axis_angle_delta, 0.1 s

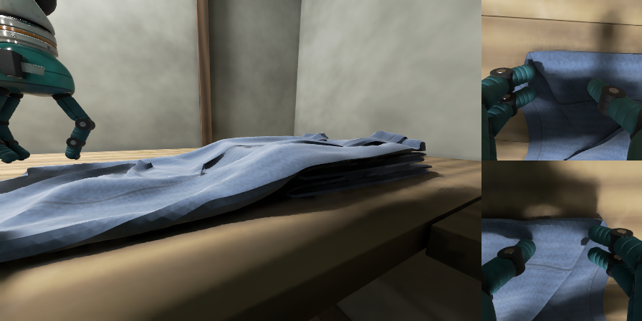R 261 201 863, -1 3 -100, -33 94 3, 49, tips 0 -33 145, 12 32 147, -12 33 147. L 465 285 865, -1 3 -100, 32 -95 -3, 49, tips 0 33 146, 12 -32 146, -12 -32 147. Base. Head -5 10. Camera 180 -8 894, 98 -9 -17, -9 -100 0

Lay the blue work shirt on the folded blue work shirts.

right position: 0.1 0.2 -0.8; rotation: 0.09 1.00 0.00 0.5; thumb: 0.0 0.0 0.0; index: 0.0 0.0 0.0; middle: 0.0 0.0 0.0
left position: 0.0 0.0 -0.9; thumb: 0.0 0.1 0.0; index: 0.0 -0.1 0.0; middle: 0.0 0.0 0.0
base: 0.0 0.0 0.0
head: 0.1 0.0
